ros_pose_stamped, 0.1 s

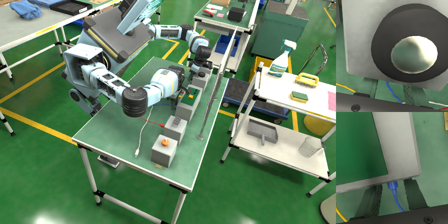R 472 -74 57, 10 0 -99, -1 -100 0, 33. L 467 241 58, -23 1 -97, -1 -100 -1, 33. Base. Camera 688 -912 816, -21 70 -69, 92 37 10
right_pose: {position: {x: 0.4724, y: -0.0742, z: 0.0574}, orientation: {x: 0.999, y: -0.003, z: 0.052, w: 0.001}}
right_gripper: {position: 0.0327}
left_pose: {position: {x: 0.4665, y: 0.2410, z: 0.0582}, orientation: {x: -0.993, y: 0.003, z: 0.118, w: 0.005}}
left_gripper: {position: 0.0326}
base: {forward: 0.0000, left: 0.0000, turn_left: 0.000}

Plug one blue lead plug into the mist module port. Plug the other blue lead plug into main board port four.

right_pose: {position: {x: 0.4639, y: -0.0744, z: 0.0754}, orientation: {x: 0.999, y: -0.002, z: 0.052, w: 0.001}}
left_pose: {position: {x: 0.4651, y: 0.2408, z: 0.0767}, orientation: {x: -0.993, y: 0.003, z: 0.118, w: 0.005}}
